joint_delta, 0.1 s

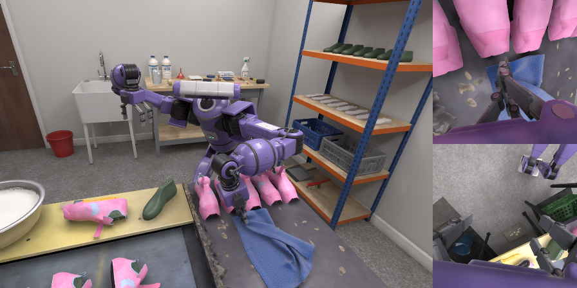R joints 129 103 -52 125 -55 111 -119, 412 -263 214, 0 0 -100, 0 100 0, 128. L joints 114 88 -74 94 94 -108 77, 572 394 29, -24 25 -94, -66 66 35, 0. Torso joints 269. Camera 1222 578 663, -81 -38 -45, -45 89 5

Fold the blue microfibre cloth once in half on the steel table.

L500501500500500501500529
